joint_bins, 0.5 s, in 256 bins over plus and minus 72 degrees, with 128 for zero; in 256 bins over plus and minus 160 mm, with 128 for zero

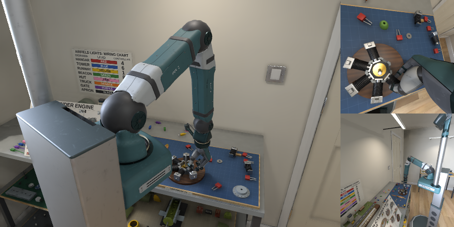R joints -2 59 114 6 30, 428 45 62, -53 28 -80, 72 -37 -59, 10, tips 14 29 124, 15 63 125, 7 45 63. Torso joints 838. Base. Camera -278 -458 794, 66 59 -47, 66 -75 -1

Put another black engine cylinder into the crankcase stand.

128 130 127 127 128 0 129 128 127 128 128 128 128 128 128 128 128 128 128
